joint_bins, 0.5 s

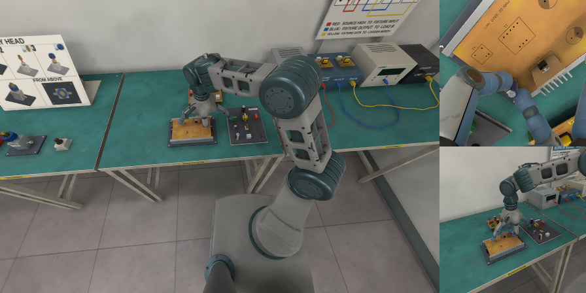R joints 32 -88 30 85 10 61 37, 481 264 55, 10 0 -100, 98 17 10, 9, tips 0 -14 158, 110 0 149, 0 15 157, -110 0 149. Torso joints 487. Camera 7 168 643, 50 4 -86, 7 -100 0

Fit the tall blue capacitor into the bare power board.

119 148 137 112 106 150 136 0 128 128 128 128 128 128 128 128 128 128 128 128 128
